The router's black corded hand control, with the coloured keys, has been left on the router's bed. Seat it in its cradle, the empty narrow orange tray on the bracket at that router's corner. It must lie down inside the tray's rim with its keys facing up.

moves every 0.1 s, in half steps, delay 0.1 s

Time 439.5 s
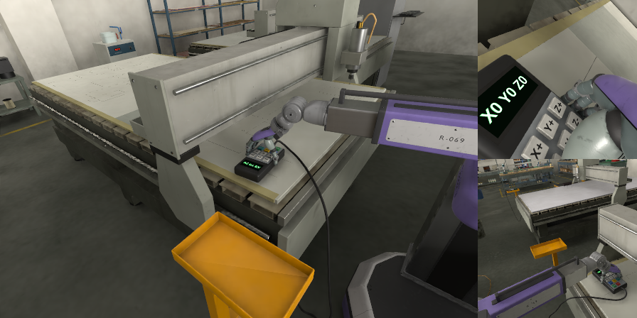C534 R515629443500600499416501554093t516492623i521606617m504604622r487606619l472599600e562578419

R504466496t496537498
R506458490r501488503
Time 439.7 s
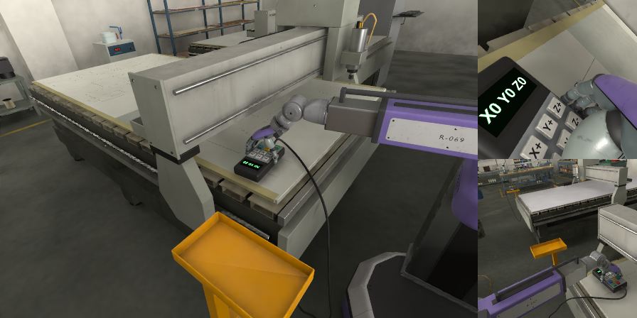C534 R516627443500600499416500554093t516492623i521606617m504605623r488606619l472599600e562577419

R506458486
R503470487
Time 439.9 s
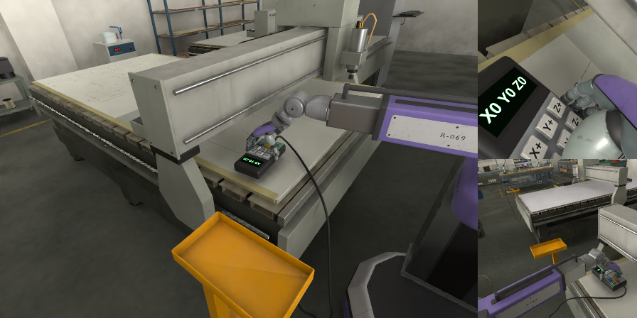C534 R516623442500600499416500555093t516492623i521606616m504605623r488606619l472599600e563573418

hold
Rt495536498r501488503
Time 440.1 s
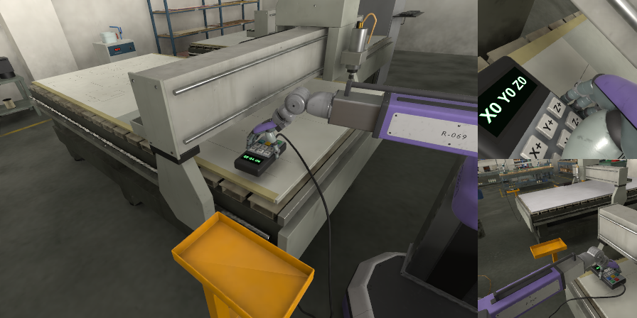C534 R516620441500600500416500555093t516492623i521606616m504605623r488606619l472599600e563571417

R502496499
hold
